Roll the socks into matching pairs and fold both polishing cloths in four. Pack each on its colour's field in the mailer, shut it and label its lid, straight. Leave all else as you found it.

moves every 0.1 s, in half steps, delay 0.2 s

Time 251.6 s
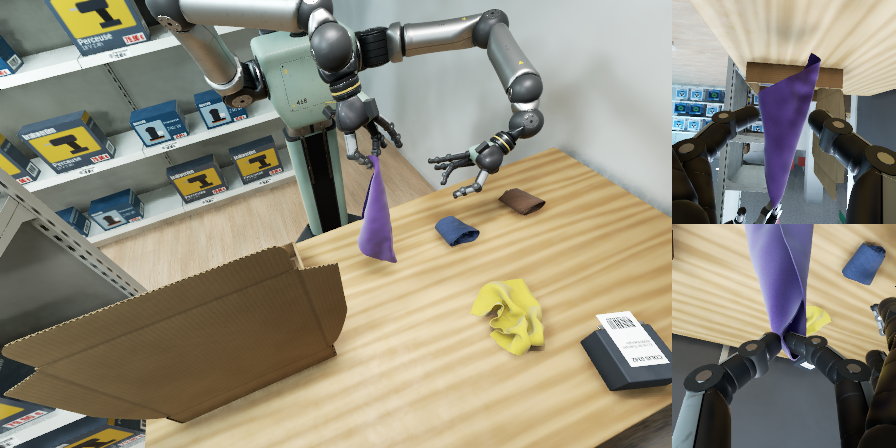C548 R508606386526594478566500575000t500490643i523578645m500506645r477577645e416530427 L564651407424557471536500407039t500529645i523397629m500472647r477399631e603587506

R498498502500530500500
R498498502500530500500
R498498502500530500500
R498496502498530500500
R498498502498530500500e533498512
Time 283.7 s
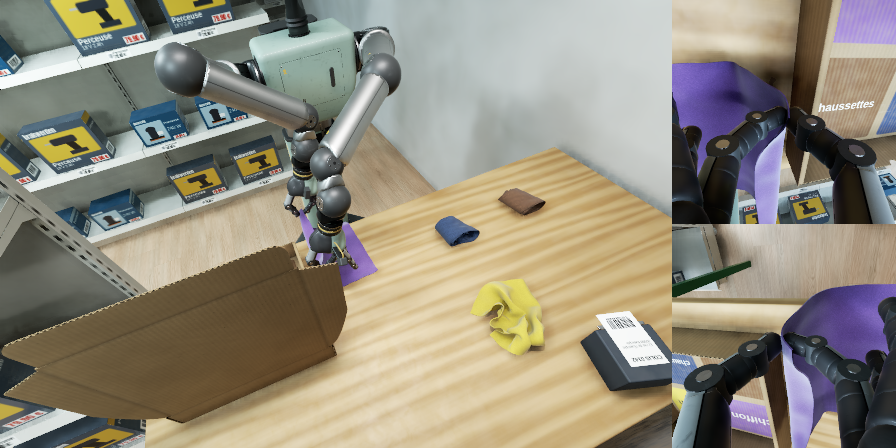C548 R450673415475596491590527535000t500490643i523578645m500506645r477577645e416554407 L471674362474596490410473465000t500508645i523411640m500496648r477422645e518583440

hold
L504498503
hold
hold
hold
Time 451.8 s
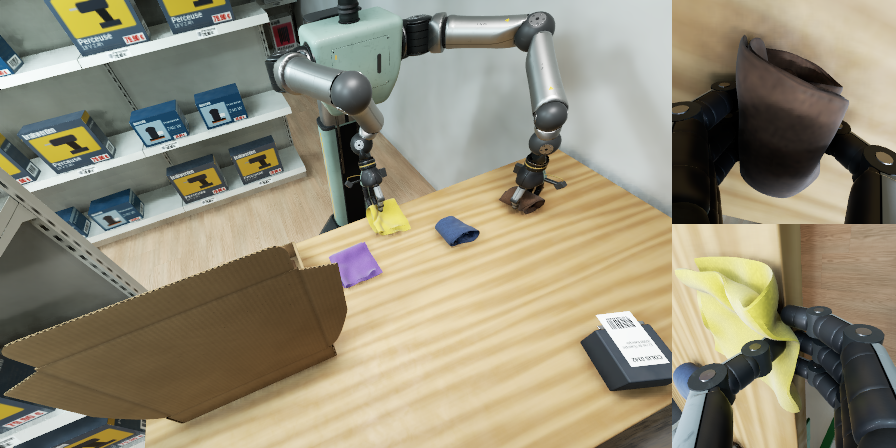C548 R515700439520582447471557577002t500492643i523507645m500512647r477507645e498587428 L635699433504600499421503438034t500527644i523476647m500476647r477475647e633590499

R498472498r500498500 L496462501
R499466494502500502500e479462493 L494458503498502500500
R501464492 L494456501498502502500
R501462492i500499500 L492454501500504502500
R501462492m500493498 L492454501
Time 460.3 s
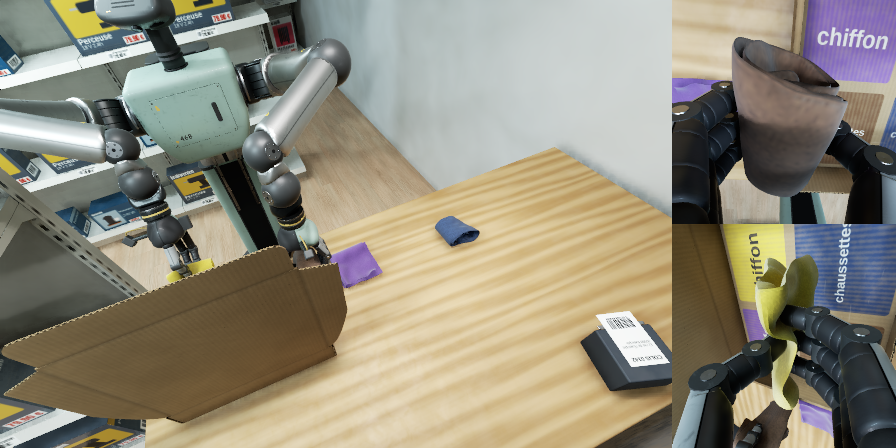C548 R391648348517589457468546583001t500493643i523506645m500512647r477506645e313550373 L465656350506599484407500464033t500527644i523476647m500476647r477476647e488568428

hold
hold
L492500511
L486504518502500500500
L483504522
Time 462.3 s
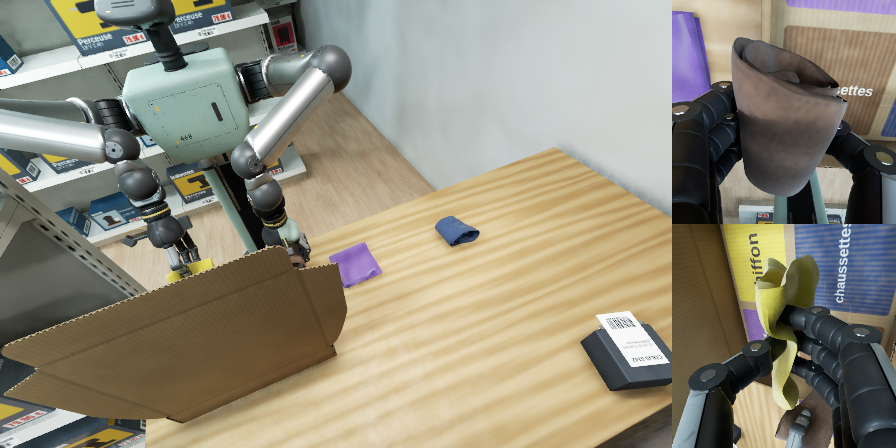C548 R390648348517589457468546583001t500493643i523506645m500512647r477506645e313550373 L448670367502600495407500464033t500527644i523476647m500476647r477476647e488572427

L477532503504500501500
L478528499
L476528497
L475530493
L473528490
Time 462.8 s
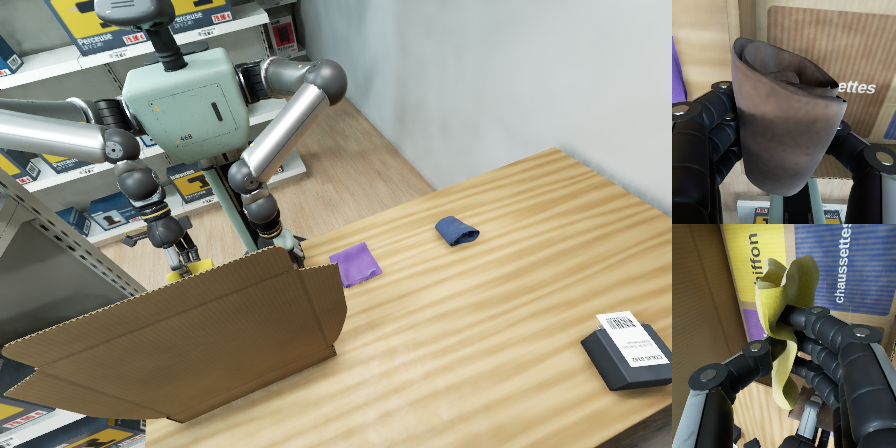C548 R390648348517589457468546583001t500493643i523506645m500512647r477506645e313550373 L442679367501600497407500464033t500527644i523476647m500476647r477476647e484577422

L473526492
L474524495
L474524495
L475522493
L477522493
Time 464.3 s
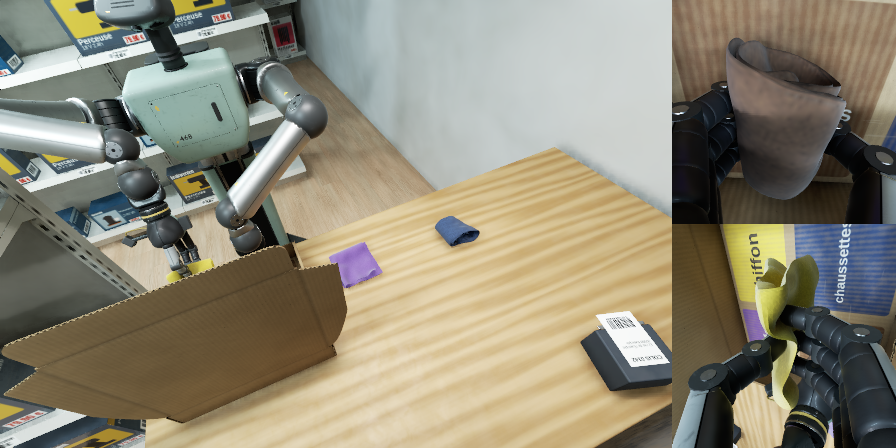C548 R390648348517589457468546583001t500493643i523506645m500512647r477506645e313550373 L429697362501600497407500464033t500527644i523476647m500476647r477476647e472590412

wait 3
Lt500501500m500499500
Lt500504500i500496500m500496500r500496500
Lt500506501i500493500m500492500r500493500
Lt500507501i500492500m500492500r500492500
Li500494500r500494500
Lt500503500
hold
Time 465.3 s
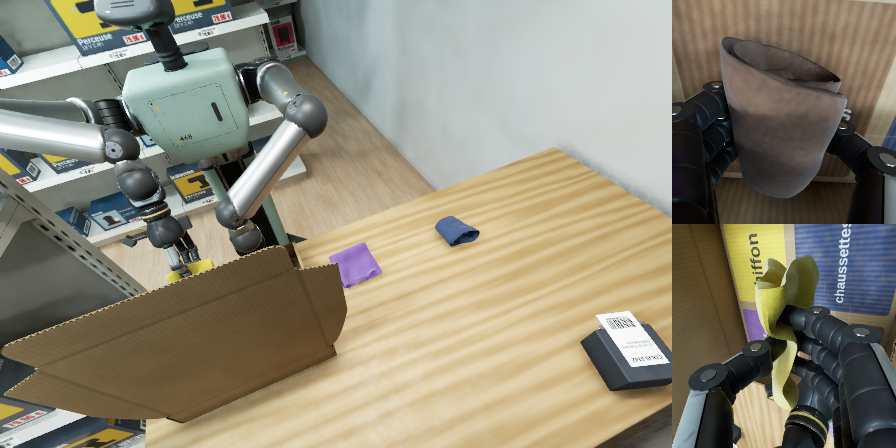C548 R390648348517589457468546583001t500493643i523506645m500512647r477506645e313550373 L429697362501600497407500464046t500533645i523469647m500469647r477469647e472590412

hold
Lt500503500i500497500m500497500r500497500
Lt500504500i500496500m500496500r500496500
Lt500503500
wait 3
Lt500503500i500497500m500497500r500497500
Lt500504500m500496500r500496500
Li500497500
hold
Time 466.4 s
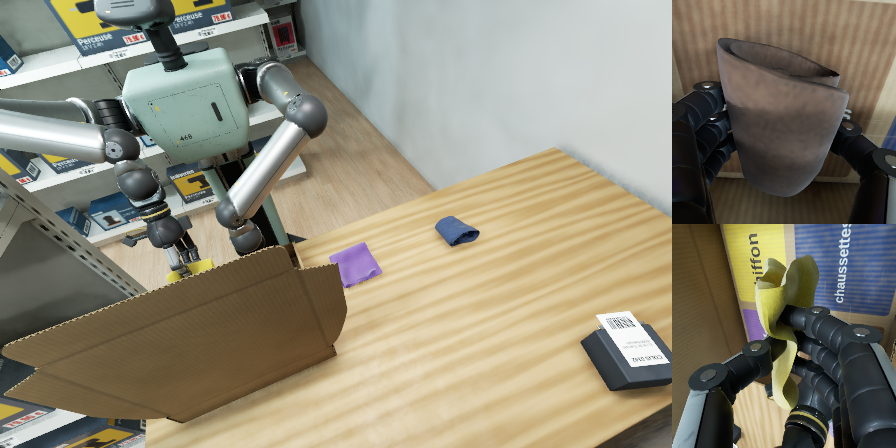C548 R390648348517589457468546583001t500493643i523506645m500512647r477506645e313550373 L429697362501600497407500464058t500538645i523463647m500463647r477463647e472590412

hold
hold
Lt500503500i500497500m500497500r500497500
Lt500504500i500496500m500496500r500496500
Lr500497500
Lm500498500
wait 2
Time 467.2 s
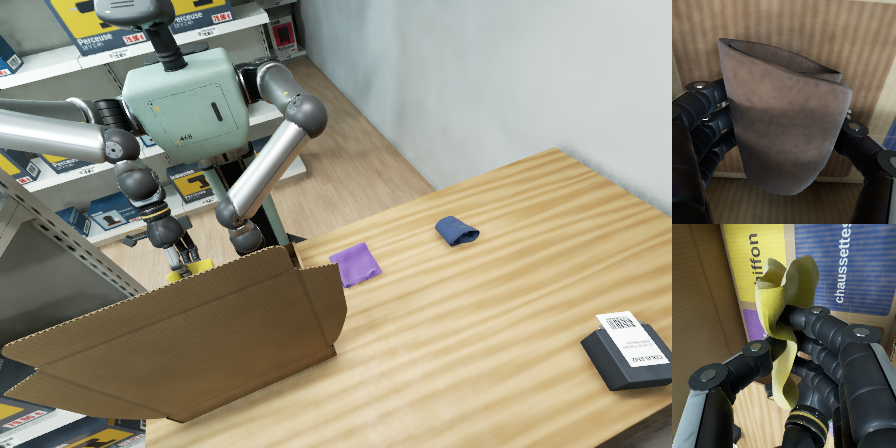C548 R390648348517589457468546583001t500493643i523506645m500512647r477506645e313550373 L429697362501600497407500464069t500544645i523457647m500457647r477457647e472590412

Lt500503500i500497500m500497500r500497500
Lt500504500i500496500m500496500r500496500
hold
hold
Lt500503500i500498500m500498500r500497500
L500500502t500504500i500496500m500496500r500496500
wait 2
Lm500499500
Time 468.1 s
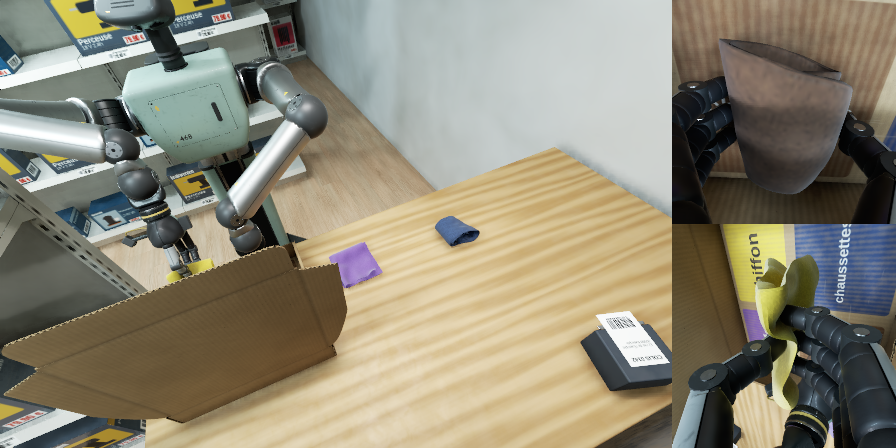C548 R390648348517589457468546583001t500493643i523506645m500512647r477506645e313550373 L429697362501600497407500464079t500549645i523453647m500452647r477452647e472590412

hold
Lt500503500i500498500m500498500r500498500
Lt500504500i500496500m500496500r500496500
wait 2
Lm500499500
hold
Lt500503500i500498500m500498500r500498500
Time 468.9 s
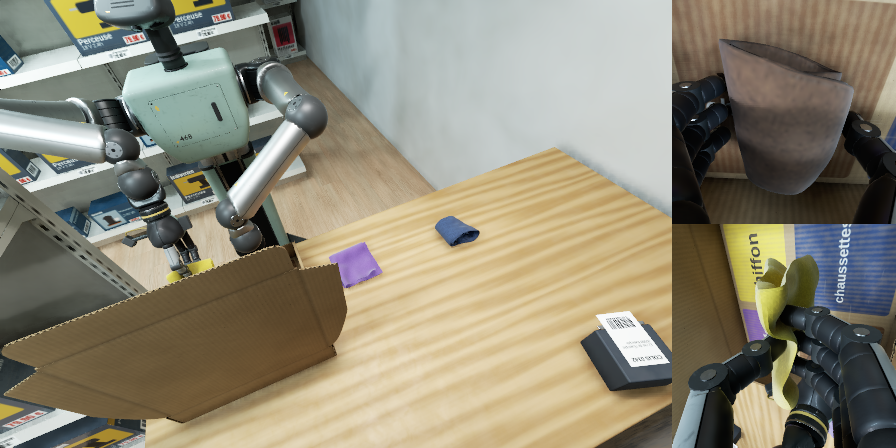C548 R390648348517589457468546583001t500493643i523506645m500512647r477506645e313550373 L429697362501600497407500464090t500554645i523447647m500446647r477447647e472590412

Lt500504500i500496500m500497500r500496500
Lm500497500
Li500498500
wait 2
Lt500503500i500497500m500497500r500498500
L502500502t500504500i500496500m500496500r500496500
hold
Lr500498500
hold
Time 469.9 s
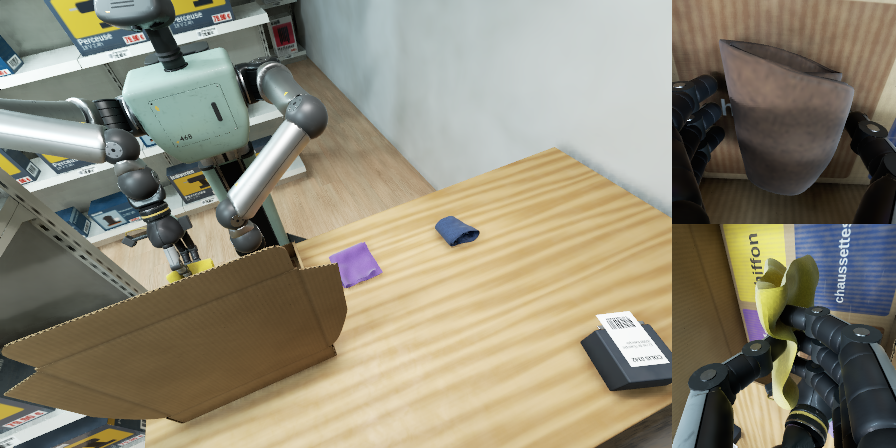C548 R390648348517589457468546583001t500493643i523506645m500512647r477506645e313550373 L429698362501600497407500464103t500561645i523440647m500440647r477440647e472590412

hold
L499490504t500501500m500499500r500499500
L499478504
L501466504t500502500i500499500m500499500
L502460502
L502456502m500499500r500499500
L502454502i500499500
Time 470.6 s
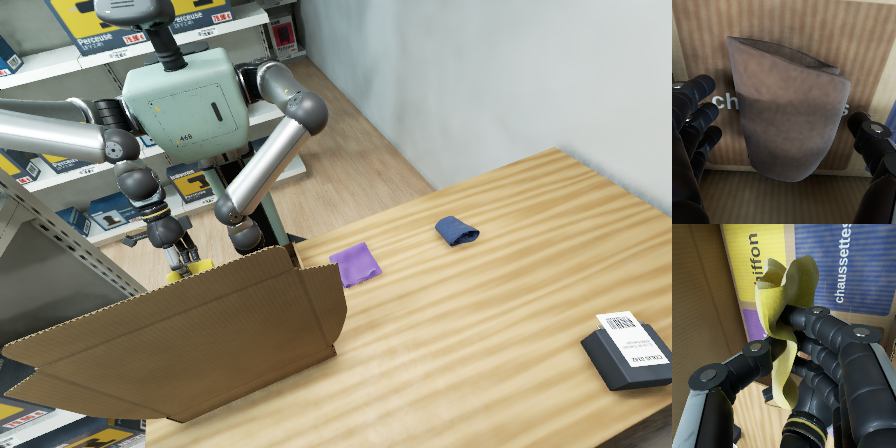C548 R390648348517589457468546583001t500493643i523506645m500512647r477506645e313550373 L429693362501600497407500464105t500563645i523439647m500439647r477439647e473586413

L502452502498496500500t500499500i500501500m500500499r500501500
L505452505496490497500m500501500r500501500
L509452509496488497500i500499500m500499500r500499500
L510454515496488497500t500495500i500501500m500501500r500501500
L512456518496488497500t500499500e512468516
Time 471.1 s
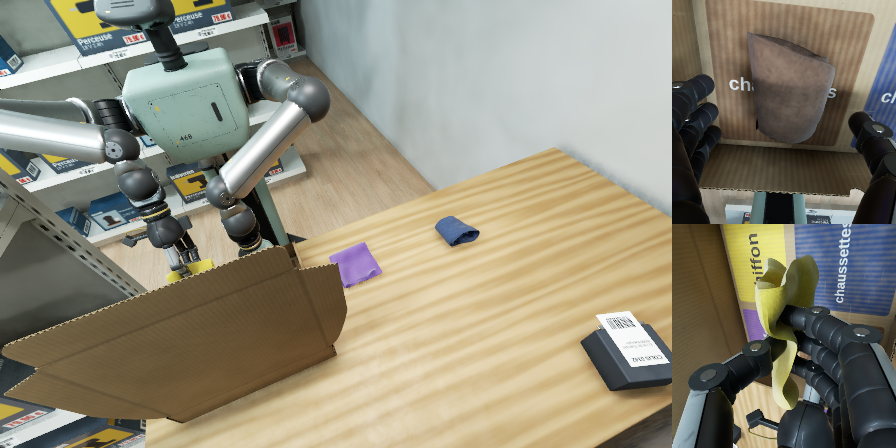C548 R390648348517589457468546583001t500493643i523506645m500512647r477506645e313550373 L430680363503600495409500460106t500563645i523439647m500439647r477439647e476579416

L514460518496488497500t500499500i500501500m500501500r500501500e512464518
L514464518496490497500t500496500i500502500m500502500r500502500e510466517
L512468516498492500500t500499500e510476515
L509478511498494500500t500498500
L505490507t500501500
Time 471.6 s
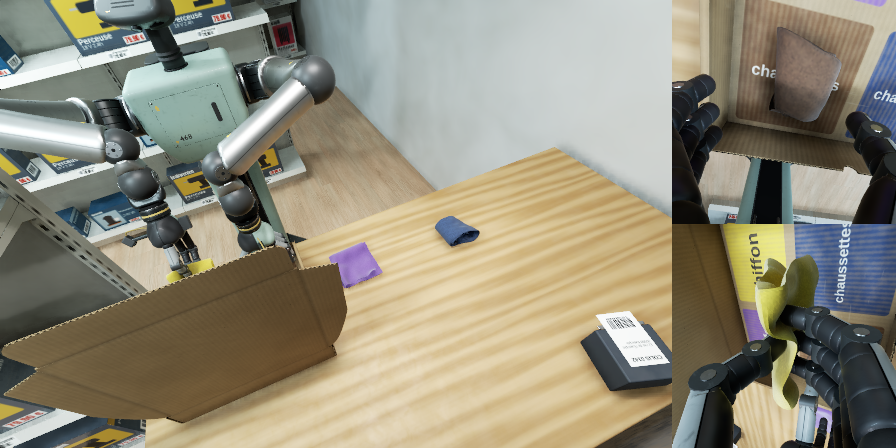C548 R390648348517589457468546583001t500493643i523506645m500512647r477506645e313550373 L434670367505600492413500450101t500560645i523440647m500440647r477440647e479570421

Lt500499500m500501500
L500498502t500494501i500503501m500504501r500503501
Lt500499500i500501500m500501500r500501500
R500498500 L501498504500498500500t500497500i500502500m500502500r500502500
R501498492 L511496509500490500500t500501499i500500499r500500499e503494504
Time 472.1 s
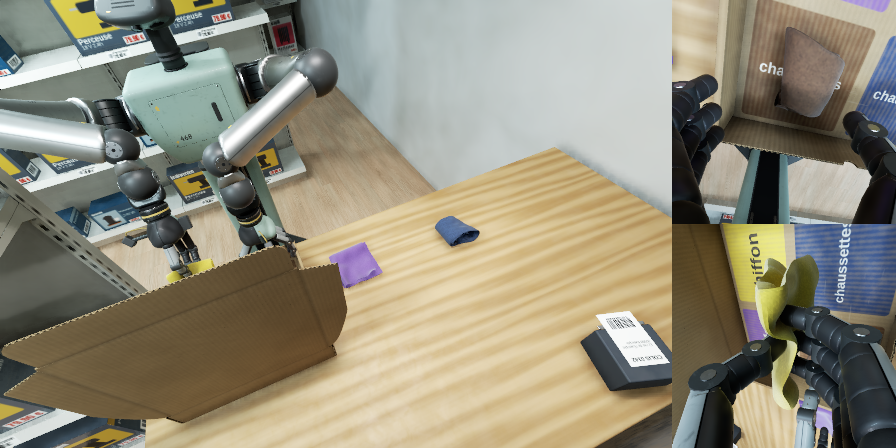C548 R390648348517589457468546583001t500493643i523506645m500512647r477506645e313550373 L435668368505599491414500449096t500557646i523443647m500443647r477442647e480570422

R502498482 L520496515500484500500i500499500m500499500r500499500e507490509
R505498476502500500500 L524496517500480500500t500498500i500501500m500502500r500501500
R505500474 L526496519500478500500t500499500i500502500r500502500
R506502472 L530496520500476500500t500497500i500504500m500504500r500504500
R508502473502500500500 L532496520500476500500t500497500i500504500m500504500r500504500e516494516
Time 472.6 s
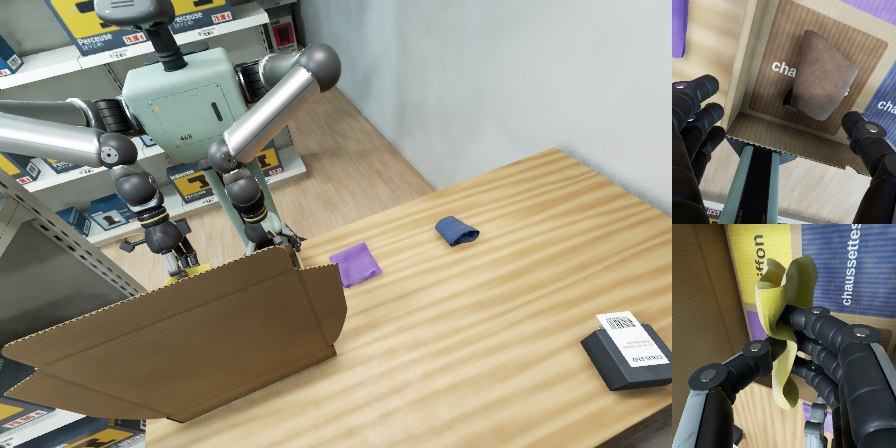C548 R391648343516589458468545583001t500493643i523506645m500512647r477506645e313551373 L439667371506599492422500438095t500557645i523443647m500444647r477443647e482568424

R508502471 L533496523502474500500t500497500i500505500m500504500r500504500e518492518
R506502469 L535496525502472500500i500505500m500505500r500504500e523498521
R506502469502500502500 L535498525500472500500t500498500i500505500m500504500r500504500e523502521
R508504467 L537498523500470500500t500497500i500505500m500505500r500505500e521500521
R508506467 L537498523500470500500t500497500i500505500m500504500r500505500e516492520
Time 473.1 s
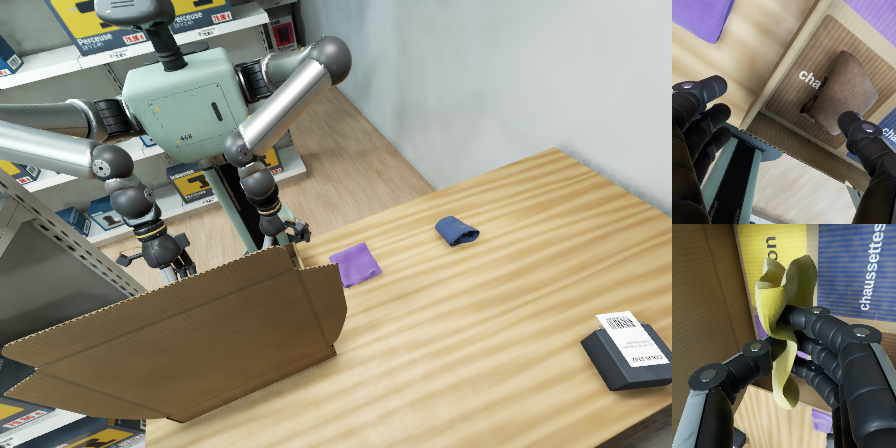C548 R393650334516590460467543584001t500493643i523506645m500512647r477506645e315554371 L449666377508600495441500419085t500554645i523450647m500451647r477449647e490567431

R508506467502500500500 L535500523500470500500t500497500i500505500m500505500r500505500e515488522
R509506465 L537500523502468502500t500496500i500504500m500504500r500505500e517494522
R511506465502500500500 L537498525502468502500t500496500i500505500m500505500r500505500
R510510467 L539502525504470503500t500496500r500504500
R510510467504500501500 L539504525504470503500t500496500i500504500m500504500r500505500
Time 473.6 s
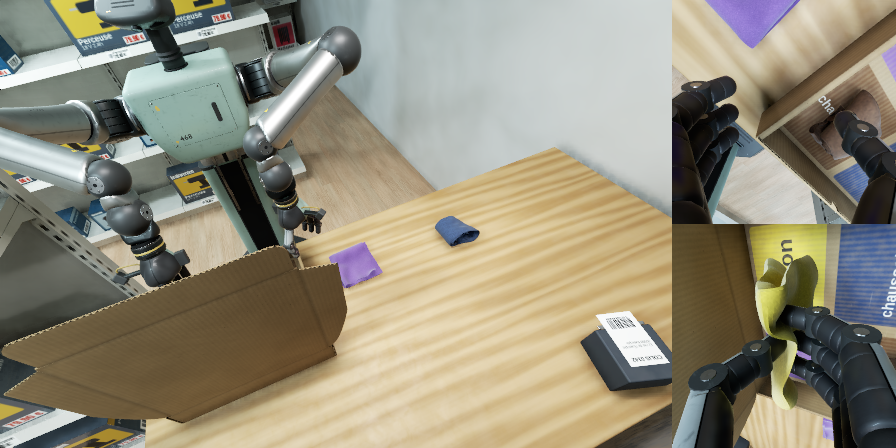C548 R396652324515591462467541585001t500493643i523506645m500512647r477506645e318556370 L459667382508600497465500406076t500550645i523456647m500456647r477455647e494565436

R508512469506500503500 L539508523504470503500t500496500
R508512469506500503500 L540512521506470503500t500496500i500503500m500503500r500504500
R510514471504500503500 L538516521505470505500t500496500
R510514471504500501500i500499499 L534518521503470504500t500495500i500504500m500504500r500503500
R508514473506502501500 L534518521504472503500t500495500i500503500m500503500
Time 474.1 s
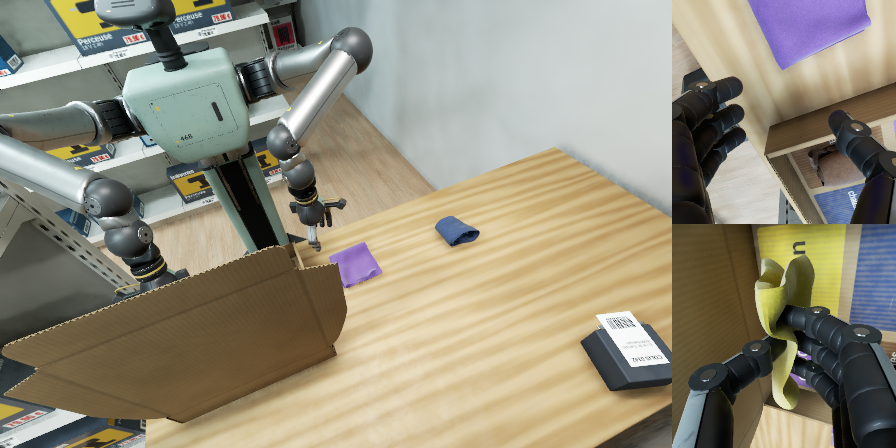C548 R399656314513593466466536587001t500493643i523506645m500512647r477506645e326561367 L470670388504600504496504400066t500545645i523461647m500461647r477461647e502570444

R507516475506500503500 L532518518504474503500t500495500i500504500m500503500r500503500
R507516477504500503500i500499500 L530520516504474503500t500495500i500502500m500502500
R507516479504500501500 L530522516504476503500t500498500
R507516479504500501500 L530522516504476503500
R509516481504500503500 L526520514504478503500t500497500i500503500m500503500r500503500
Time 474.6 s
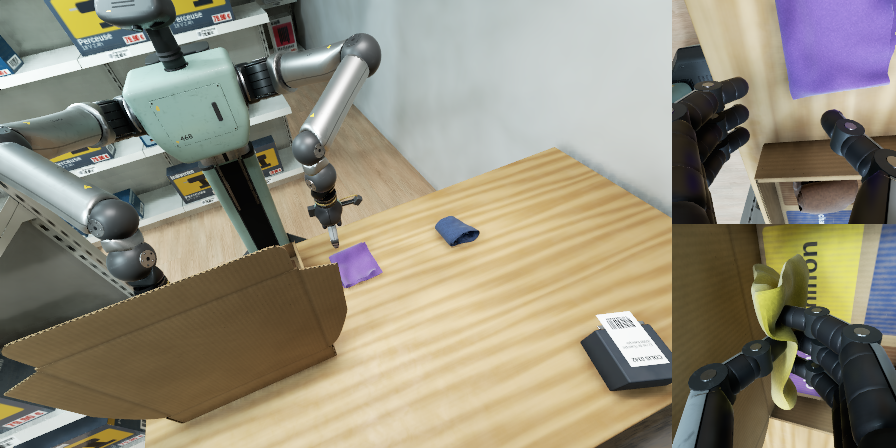C548 R401660308511595471466531589001t500493643i523505644m500512647r477506645e332565366 L479675392500600507519507402057t500539645i523464647m500464647r477464647e506574449

R506514483504500503500 L524518513504480503500t500498500i500501500m500501500r500501500e505510505
R504510486e521530495 L521516511502484502500t500499500
R499506494e511522495 Lt500497500i500501500m500501500r500502500
R496502499e506510499 L499500504t500496500i500502500m500502500
Lt500499500i500501500m500501500r500501500
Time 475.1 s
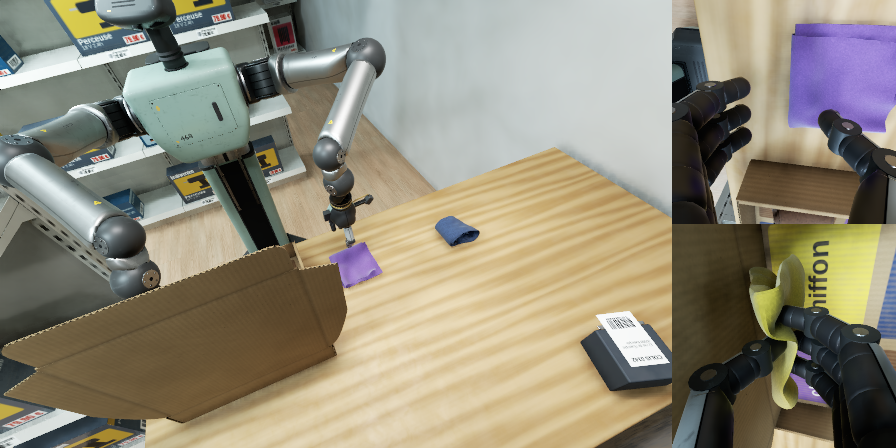C548 R403664303510596474465528590001t500493643i523505645m500512647r477506645e338571365 L486680395496599510536511407054t500537645i523466647m500466647r477465647e509577452

Lt500499500
hold
hold
R498498502
L496498499
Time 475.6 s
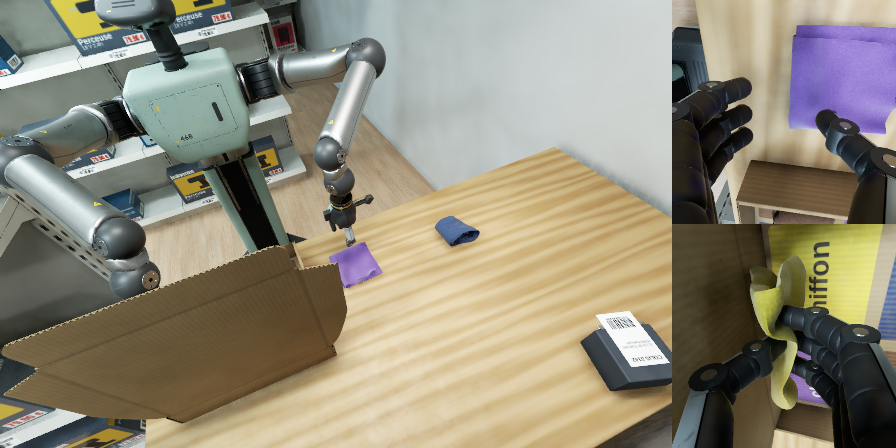C548 R403664303510596474465528589001t500493643i523505645m500512647r477506645e338572365 L486680396496599510536511407051t500535645i523467647m500467647r477467647e509578453

hold
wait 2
R498508502502500500500
R498518502504500501500
R498522502504500501500
R498522502504500501500
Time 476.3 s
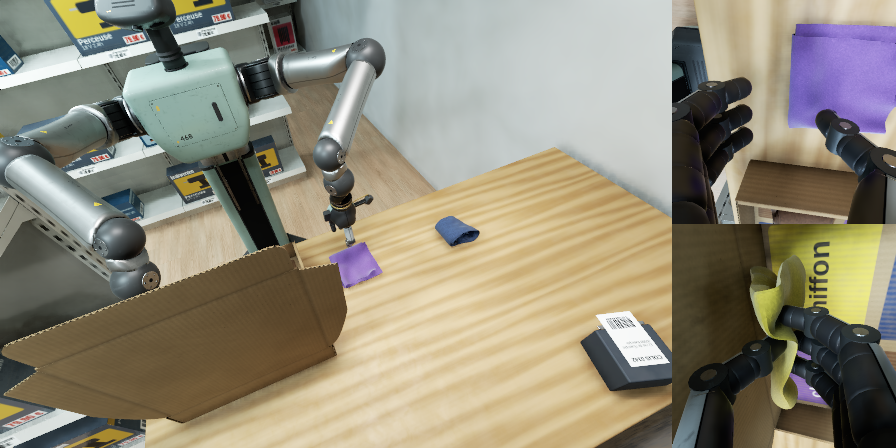C548 R403666303510596475465527590001t500493643i523505645m500512647r477506645e339573365 L485680395496599510535511407051t500535645i523467647m500467647r477467647e509578452

R495522505
R495520509502500502500
R492520515
R489522523500500500500
R489522525498500498500
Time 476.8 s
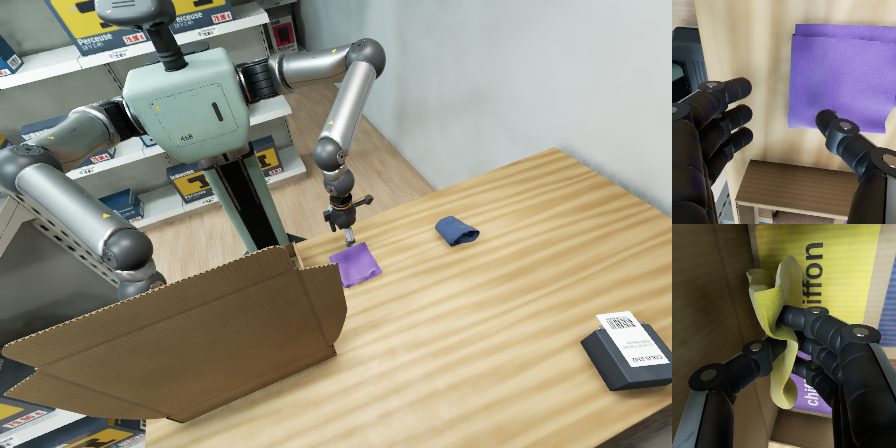C548 R403672304508597478465524591001t500493643i523505645m500512647r477506645e340576364 L485680395496599510535511407051t500535645i523467647m500467647r477467647e509578452

R489518525496500497500
R488516527496500497500
R488514529496500497500
R488514531496500497500
R488514529496500499500
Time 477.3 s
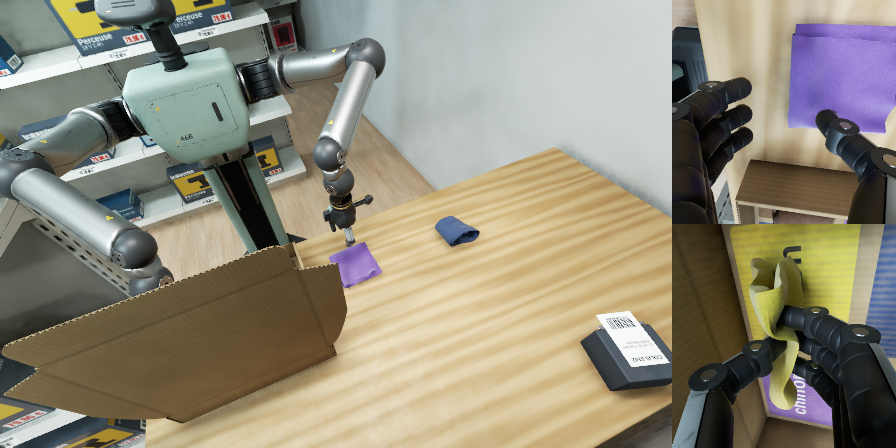C548 R400678310510596475465527590001t500493643i523505645m500512647r477506645e333577362 L485680395496599510535511407051t500535645i523467647m500467647r477467647e509578452

R489516525494500499500
R489518523494500497500
R489520523494500497500
R489520519494500497500
R492520517494500497500e485528494
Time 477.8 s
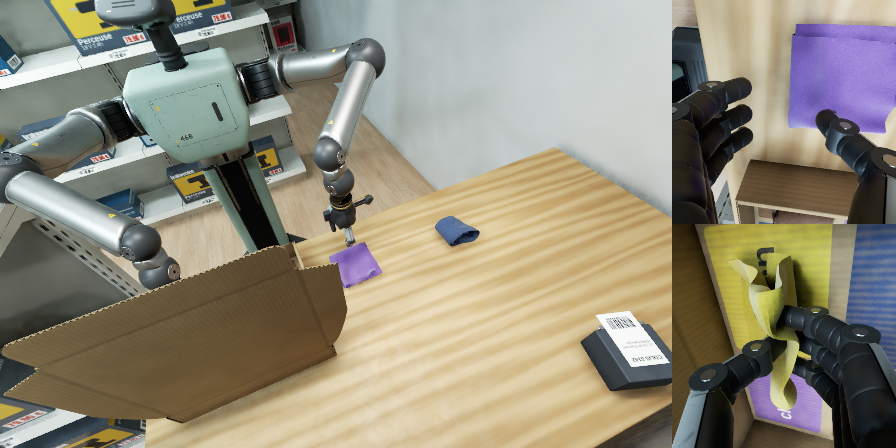C548 R398682316511595471466531589001t500493643i523505645m500512647r477506645e329578362 L485680395496599510535511407051t500535645i523467647m500467647r477467647e509578452

R492518513494500497500e483532494
R490516513494500497500e488520496
R492514511
R495508507
hold
